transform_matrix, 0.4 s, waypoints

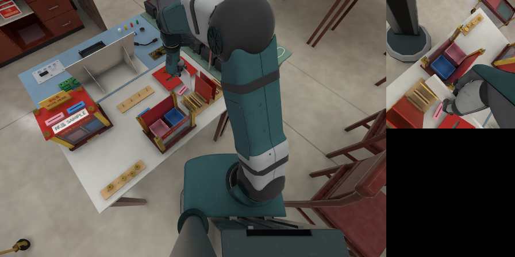R 538 214 1142, 42 -43 -80, -55 58 -60, 0, tips 15 45 121, 20 40 67, 5 41 64. Base. Head 0 66. Camera 0 173 1717, 41 0 -91, 0 -100 0
matrix: -0.722 -0.551 0.419 0.538 -0.692 0.578 -0.433 0.214 -0.003 -0.603 -0.798 1.142; gripper: 0.000; thumb: 0.015 0.045 0.121; index: 0.020 0.040 0.067; middle: 0.005 0.041 0.064
base: 0.000 0.000 0.000
head: -0.001 1.151

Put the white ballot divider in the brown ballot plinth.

matrix: -0.691 -0.578 0.434 0.460 -0.723 0.553 -0.414 0.281 -0.001 -0.600 -0.800 1.141; thumb: 0.016 0.059 0.115; index: 0.020 0.039 0.067; middle: 0.005 0.039 0.064
